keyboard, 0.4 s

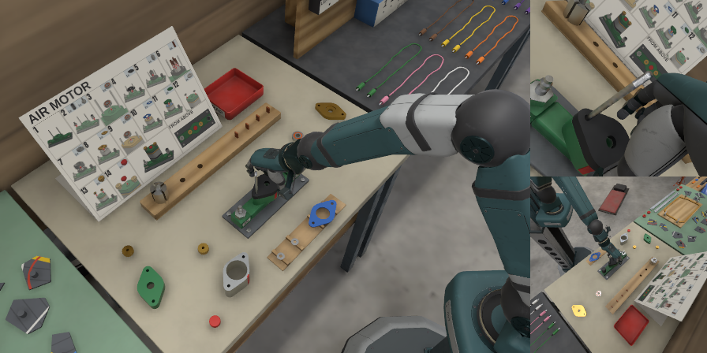R 2 893 614, 0 100 4, -78 -3 62, 50, tips 15 2 124, 15 90 126, 6 44 70. Base. Camera 964, 0 82 58, 100 0 0

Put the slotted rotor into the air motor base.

> a3 r30 x2 thumb 0 1 0 middle 0 0 1
